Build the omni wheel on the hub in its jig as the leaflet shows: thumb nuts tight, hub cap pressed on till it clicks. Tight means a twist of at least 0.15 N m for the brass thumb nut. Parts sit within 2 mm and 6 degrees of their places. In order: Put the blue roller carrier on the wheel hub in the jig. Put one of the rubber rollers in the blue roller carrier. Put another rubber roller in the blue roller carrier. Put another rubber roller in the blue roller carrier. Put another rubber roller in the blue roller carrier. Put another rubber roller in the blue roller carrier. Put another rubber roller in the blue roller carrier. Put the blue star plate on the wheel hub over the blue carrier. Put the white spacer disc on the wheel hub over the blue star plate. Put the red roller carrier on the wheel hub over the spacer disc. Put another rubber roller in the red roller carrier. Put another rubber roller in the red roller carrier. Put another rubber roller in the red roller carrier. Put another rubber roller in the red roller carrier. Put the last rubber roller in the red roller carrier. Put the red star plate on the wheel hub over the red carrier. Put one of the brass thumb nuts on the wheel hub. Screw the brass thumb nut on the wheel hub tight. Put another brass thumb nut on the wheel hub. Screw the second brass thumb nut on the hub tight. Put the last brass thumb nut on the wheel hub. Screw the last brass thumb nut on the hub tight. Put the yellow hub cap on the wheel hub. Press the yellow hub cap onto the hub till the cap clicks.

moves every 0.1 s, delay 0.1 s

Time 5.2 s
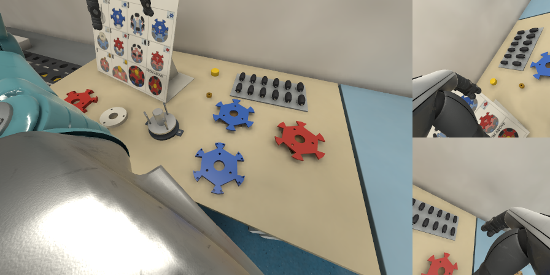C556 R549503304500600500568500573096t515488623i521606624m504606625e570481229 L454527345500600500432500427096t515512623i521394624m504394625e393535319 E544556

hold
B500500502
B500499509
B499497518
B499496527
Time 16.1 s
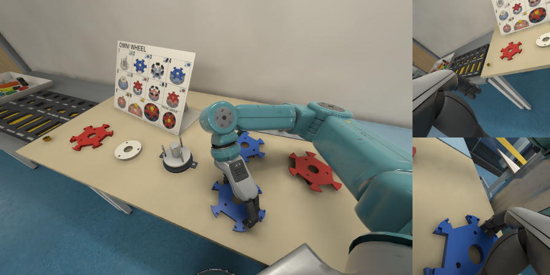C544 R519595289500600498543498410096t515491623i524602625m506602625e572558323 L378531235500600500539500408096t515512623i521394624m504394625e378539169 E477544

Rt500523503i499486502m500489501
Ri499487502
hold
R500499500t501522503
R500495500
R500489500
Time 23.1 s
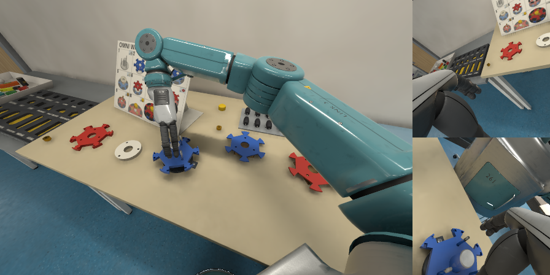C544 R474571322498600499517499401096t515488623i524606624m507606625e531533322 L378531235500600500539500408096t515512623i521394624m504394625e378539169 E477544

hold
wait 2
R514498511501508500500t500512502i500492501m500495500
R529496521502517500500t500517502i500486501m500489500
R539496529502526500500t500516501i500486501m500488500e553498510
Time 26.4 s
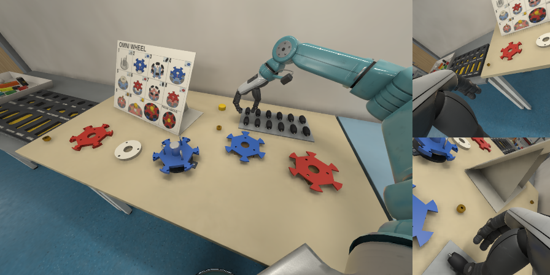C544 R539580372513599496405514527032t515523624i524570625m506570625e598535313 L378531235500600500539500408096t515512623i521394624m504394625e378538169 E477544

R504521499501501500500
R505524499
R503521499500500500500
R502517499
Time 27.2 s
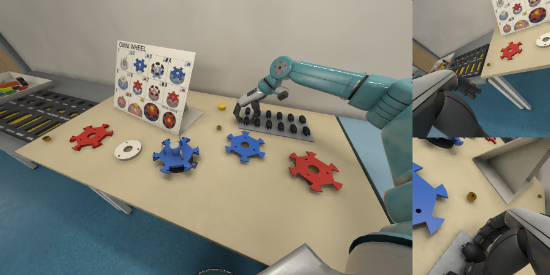C544 R541592371513599496405514528032t515523624i524570625m506570625e600540312 L378531235500600500539500408096t515512623i521394624m504394625e378538169 E477544

Rt500503500i500498500m500497500
Rt500505500i500492500m500495500
Rt500505500i500491500m500495500
Rt500505500i500495500m500495500
Rt500504500i500501500m500495500
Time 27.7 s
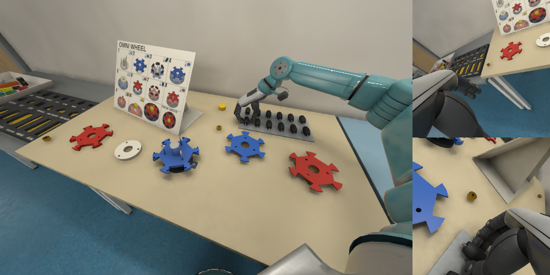C544 R541592371513599496405514528023t515527624i524564625m506566626e600540312 L378531235500600500539500408096t515512623i521394624m504394625e378538169 E477544

Rt500502499i499498499m500499499
R500499500t500504499i499496499m500499499
R498490500t500503499
R496479499500498499500t500505499i500496499m500497499
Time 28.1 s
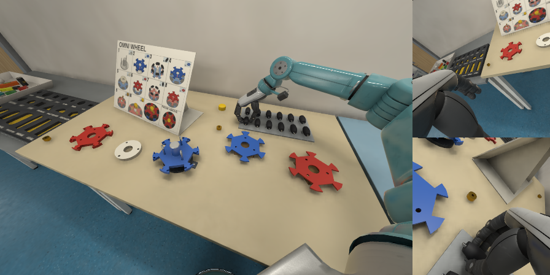C544 R541592371513599496405514528021t515529624i524564625m506564625e600540312 L378531235500600500539500408096t515512623i521394624m504394625e378538169 E477544

R490471493500487498500
R484471486500476496500e485486509
R479479479501468495500t501505499e483488510
R478489475501465494500e483491509
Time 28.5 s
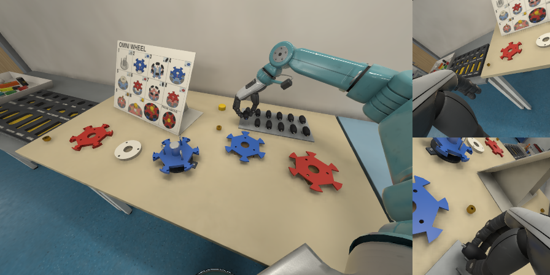C544 R537582369516599499402516511020t515529624i524563625m507564625e597536314 L378531235500600500539500408096t515512623i521394624m504394625e378538169 E477544

R479497474502465495500
R481498474502465495500
R482499475503465495500
R482499476504465496500
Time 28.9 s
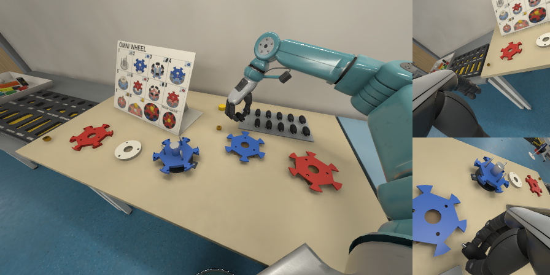C544 R529579359521597512410524464020t515529624i524563625m507564625e590534317 L378531235500600500539500408096t515512623i521394624m504394625e378538169 E477544

R483499477504465497500
R484499478504465497500e487495505
R485499478505465498500e489494504
R486499478505465498500e489495504
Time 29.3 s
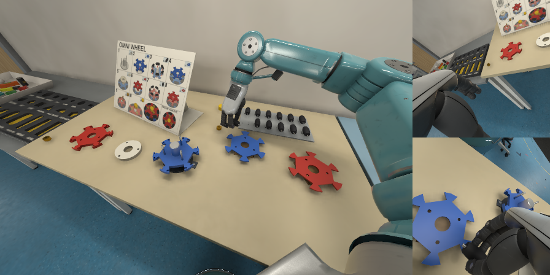C544 R521578350516595528440532426020t515529624i524563625m507564625e585533320 L378531235500600500539500408096t515512623i521394624m504394625e378538169 E477544

R486499479505465499500e489497504
R486499479505465500500
R486498479505465501500
R486499479505465501500
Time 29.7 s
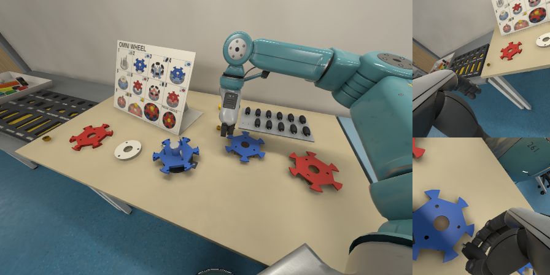C544 R515577341499592540484539409020t515529624i524563625m507564625e581531321 L378531235500600500539500408096t515512623i521394624m504394625e378538169 E477544

R486499479505465502500
R485499479504465503500e492497502
R485499479504465504500
R484499478504465504500
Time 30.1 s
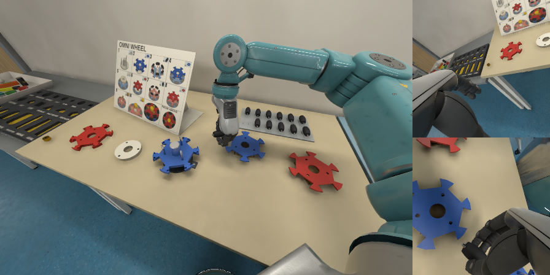C544 R508577332476588540528546416020t515529624i524563625m507564625e578531322 L378531235500600500539500408096t515512623i521394624m504394625e378538169 E477544

R483499477503465504500
R482500477502465505500
R478504478502465505500e487503504
R476509480502468505500e483503504
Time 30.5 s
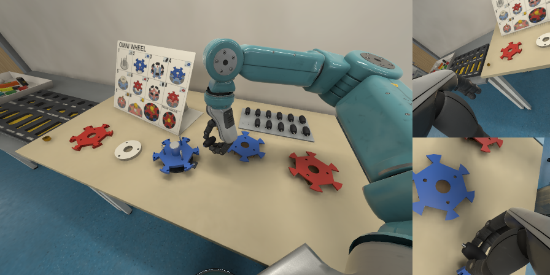C544 R500576322453584526562552442020t515529624i524563625m507564625e574532324 L378531235500600500539500408096t515512623i521394624m504394625e378538169 E477544

R477515487501479504500
R482517495500491502500
R490512500
R496504501500500500500
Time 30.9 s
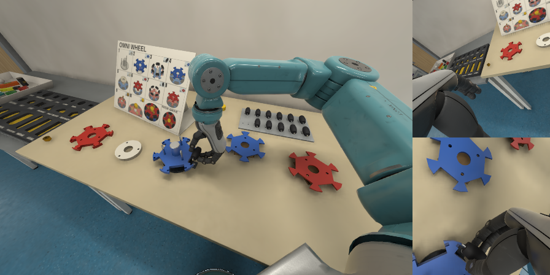C544 R491582316443581510574557465020t515529624i524563625m507564625e567534325 L378531235500600500539500408096t515512623i521394624m504394625e378538169 E477544

hold
hold
hold
R501503500499502500500
R501505500499503500500
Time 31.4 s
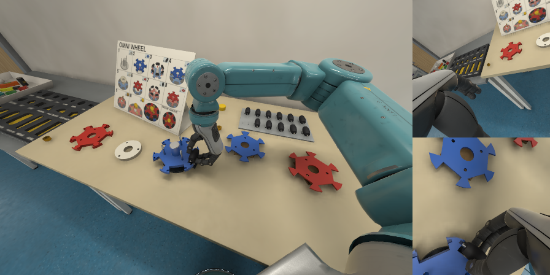C544 R490583316443581510574557465020t515529624i524563625m507564625e566535325 L378531235500600500539500408096t515512623i521394624m504394625e378539169 E477544

R500506500499502500500
R500504500
R500503501
R500502502501500500500
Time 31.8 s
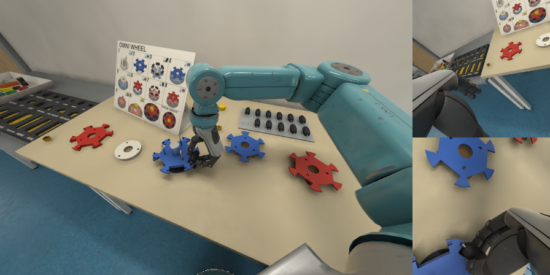C544 R490585316443582511574556462020t515529624i524563625m507564625e566536325 L378531235500600500539500408096t515512623i521394624m504394625e378538169 E477544

R500502500506500498500
R499502498511500496500t502505499i499497500
R499504498509500497500
R500505498
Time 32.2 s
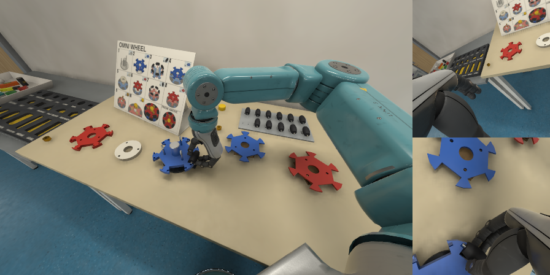C544 R490586316445582517575557467020t515529624i524563625m507564625e564535326 L378531235500600500539500408096t515512623i521394624m504394625e378538169 E477544

R500504499
hold
hold
hold
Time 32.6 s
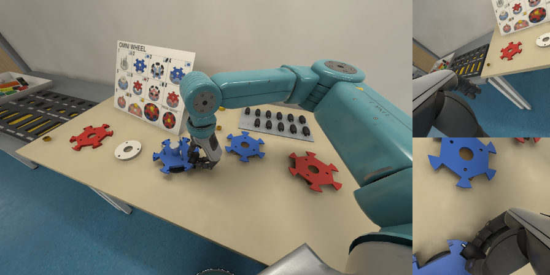C544 R490587316446582520575558469020t516529624i524563626m507563625e563535326 L378531235500600500539500408096t515512623i521394624m504394625e378539169 E477544

R501500500t500504499i500498499m500499500
Rt500501500i500499500
R501499500t500499500i500501500m500501500
R501498499t500499500i500501500m500501500
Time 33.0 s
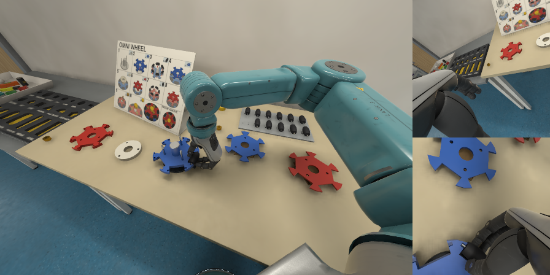C544 R490587316446582520575558469020t516528624i524563626m507564625e563535326 L378531235500600500539500408096t515512623i521394624m504394625e378539169 E477544

R504494499t500498500i500502500m500502500
R506491498t500497500i500503500m500503500
R509487497t500496500i500507500m500505500
R512483497500502499500t500498500i500505500
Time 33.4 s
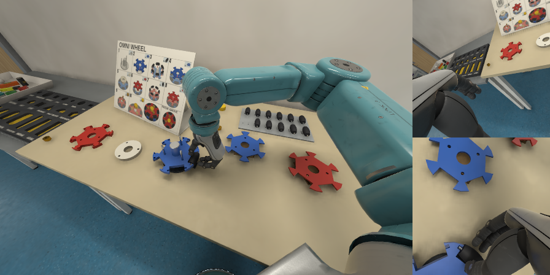C544 R492585315446582520576557469026t516525625i524566626m507566625e565534326 L378531235500600500539500408096t515512623i521394624m504394625e378539169 E477544

R519483503500512498500t500499500e515487496
R525486511499523497500e519489495
R527491519497531496500e519494495
R525497522496535495500e516498496
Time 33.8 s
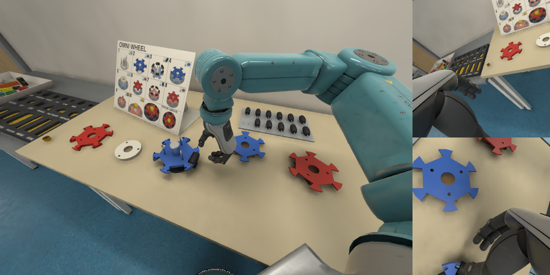C544 R501578318454583530568555452031t515524625i524570626m507570625e571530324 L378531235500600500539500408096t515512623i521394624m504394625e378538169 E477544

R522500522496536496500e514499496
R520500522496536496500
R519501521495536497500
R518501521495537498500
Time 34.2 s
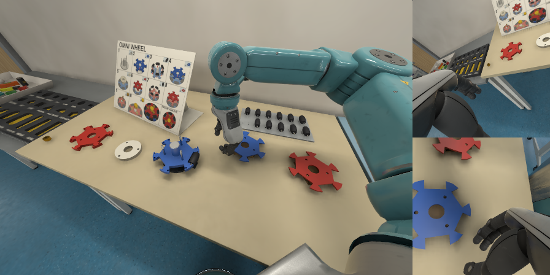C544 R511578328478588542538548421031t515524625i524570626m507570625e577530322 L378531235500600500539500408096t515512623i521394624m504394625e378538169 E477544

R517501520495536499500
R517500520495536499500e512502496
R517501520495536500500e513500495
R518500520495536500500e515501494
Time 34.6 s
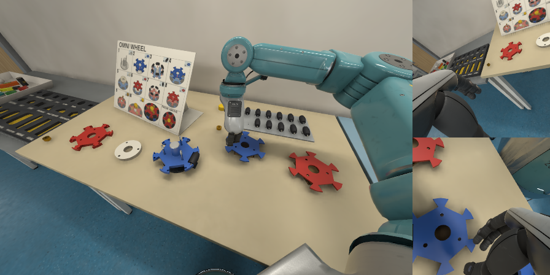C544 R519578336502591541492541409031t515524625i524570626m507570625e582531321 L378531235500600500539500408096t515512623i521394624m504394625e378538169 E477544

R518500521495536502500e515503494
R518501521495536502500e516504493
R518501521495536503500e515502493
R519500521496536504500
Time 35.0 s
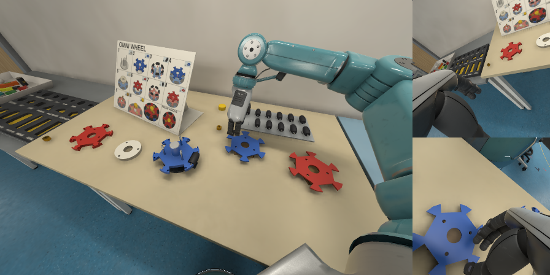C544 R526579344517594530451534420031t515524625i524570626m507570625e588532319 L378531235500600500539500408096t515512623i521394624m504394625e378538169 E477544

R519500522497536504500
R520501522497536504500
R521501523498536505500
R523501524498536506500
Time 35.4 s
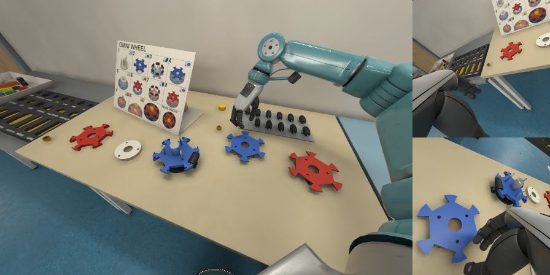C544 R535579353523597511412526459031t515524625i524570626m507570625e595534315 L378531235500600500539500408096t515512623i521394624m504394625e378538169 E477544

R525501525499536506500
R526501526500535505500
R526500526501532505500e516501487
R525500524501528504500e512499490
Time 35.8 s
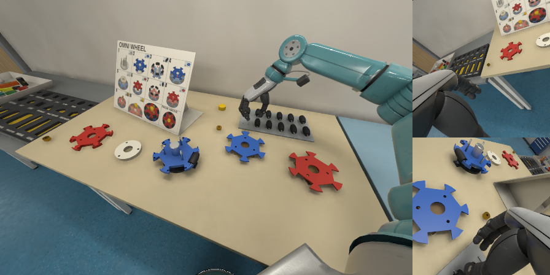C544 R545579363518598499402518508031t515524625i524570626m507570625e602536310 L378531235500600500539500408096t515512623i521394624m504394625e378538169 E477544

R516500515501517503500
hold
hold
hold
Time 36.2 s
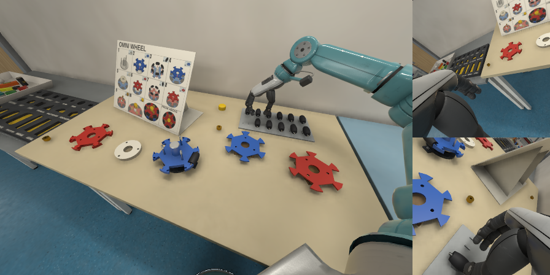C544 R550579368513599496405514528031t515524625i524570626m507570625e606536307 L378531235500600500539500408096t515512623i521394624m504394625e378538169 E477544

R501511500
R503521499
R503524499
R503521499
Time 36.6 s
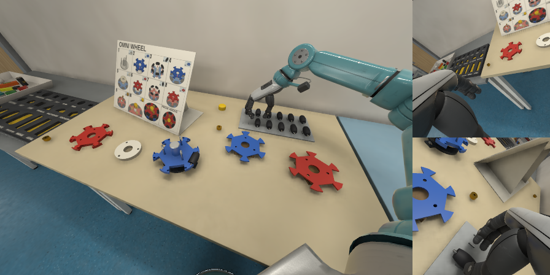C544 R551585368514599496405514528031t515524625i524570626m507570625e606537307 L378531235500600500539500408096t515512623i521394624m504394625e378538169 E477544

R502518499
R502514499
R501507500
hold
